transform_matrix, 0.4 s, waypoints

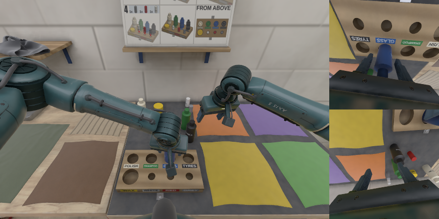R 516 -174 999, 33 6 -94, -18 98 0, 73. L 418 -20 922, 34 -6 -94, 17 98 0, 62. Base. Head 0 39. Camera 115 0 1365, 78 0 -63, 0 -100 0
right matrix: -0.926 -0.176 0.334 0.516 -0.166 0.984 0.058 -0.174 -0.339 -0.002 -0.941 0.999; gripper: 0.073
left matrix: -0.926 0.174 0.336 0.418 0.162 0.985 -0.061 -0.020 -0.341 -0.002 -0.940 0.922; gripper: 0.062
base: 0.000 0.000 0.000
head: -0.001 0.681

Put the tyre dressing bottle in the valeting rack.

right matrix: -0.926 -0.176 0.334 0.515 -0.166 0.984 0.058 -0.174 -0.339 -0.002 -0.941 0.999
left matrix: -0.926 0.174 0.335 0.416 0.162 0.985 -0.063 -0.020 -0.340 -0.004 -0.940 0.941
